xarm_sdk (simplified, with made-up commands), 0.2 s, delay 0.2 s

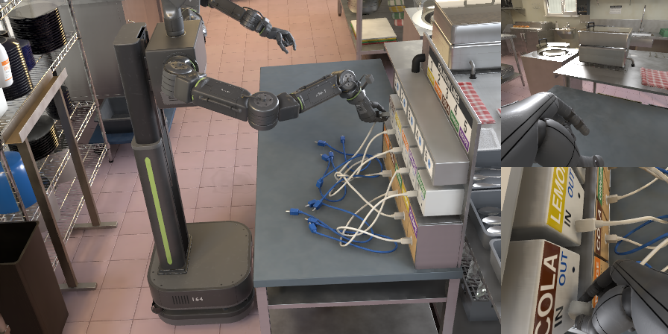R 742 -185 200, 78 47 -40, -1 -64 -77, 2, tips 7 31 103, 13 54 106, 6 38 53, -9 36 47, -18 35 43. L 445 354 229, 42 -50 -76, -77 -64 0, 17, tips 13 -19 104, 13 -60 105, 5 -37 62, -8 -34 56, -18 -33 50. Base. Camera 412 -1928 1178, -7 83 -55, 100 2 -9
right.set_servo_cartesian([741.5, -185.2, 199.7, -117.6, -29.6, -44.4])
right.set_gripper_position(23)
right.move_thumb(6.6, 31.0, 103.1)
right.move_index(12.6, 53.5, 106.1)
right.move_middle(5.5, 38.0, 52.9)
right.move_ring(-8.9, 35.9, 46.6)
right.move_little(-18.2, 34.7, 42.7)
left.set_servo_cartesian([444.9, 354.2, 228.8, -179.9, -40.4, -50.0])
left.set_gripper_position(181)
left.move_thumb(12.8, -18.6, 104.4)
left.move_index(12.9, -59.9, 105.4)
left.move_middle(5.4, -36.8, 62.0)
left.move_ring(-8.3, -34.3, 56.1)
left.move_little(-17.8, -32.8, 50.2)
base.move(0.0, 0.0, 0.0)

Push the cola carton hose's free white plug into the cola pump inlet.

right.set_servo_cartesian([739.1, -183.9, 198.6, -117.1, -29.8, -44.4])
right.set_gripper_position(0)
right.move_thumb(15.8, 57.1, 90.6)
right.move_index(18.2, 22.3, 90.8)
right.move_middle(5.5, 38.1, 52.9)
right.move_ring(-9.1, 36.2, 46.3)
right.move_little(-17.6, 33.9, 43.4)
left.set_servo_cartesian([445.7, 354.8, 228.3, -179.9, -40.3, -50.0])
left.move_thumb(12.7, -18.8, 104.3)
left.move_index(12.7, -59.0, 105.4)
left.move_middle(5.3, -36.9, 61.9)
left.move_ring(-8.3, -34.2, 56.2)
left.move_little(-17.7, -32.8, 51.0)
